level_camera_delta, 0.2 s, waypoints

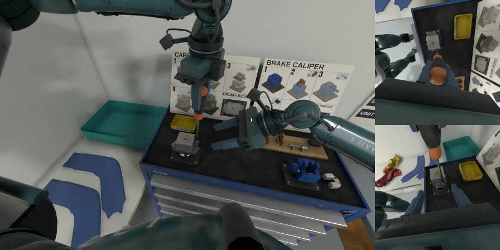R 89 347 311, -81 55 18, 21 0 98, 66. L 33 241 338, -2 100 2, 56 -1 83, 29. Base. Head 15 44. Camera 474, 0 70 72, 100 0 0

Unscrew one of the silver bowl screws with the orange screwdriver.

R500500500 L500492499499525501471 B500500500
